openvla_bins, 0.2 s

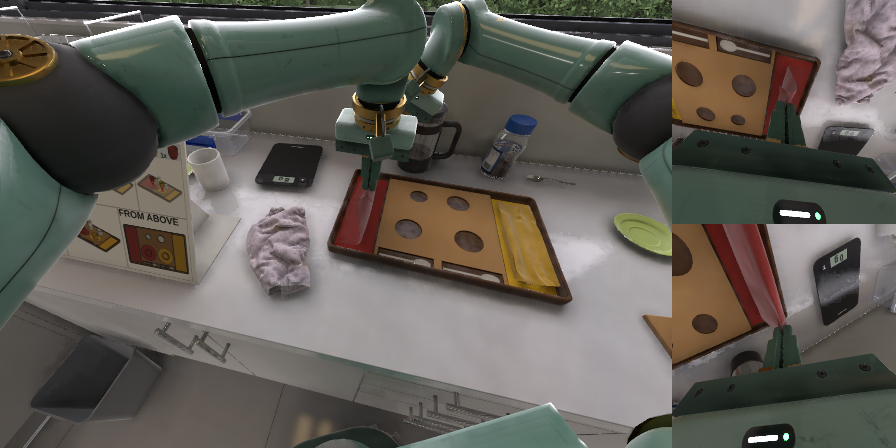R 114 -210 558, -38 46 80, -87 -47 -15, 2. L 61 -75 441, 3 60 80, -96 -21 19, 2. Base. Head -12 48. Camera 455, 0 -67 -74

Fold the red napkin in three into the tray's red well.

132 134 133 128 128 128 2 132 134 133 128 128 128 2 128 128 128 128 128
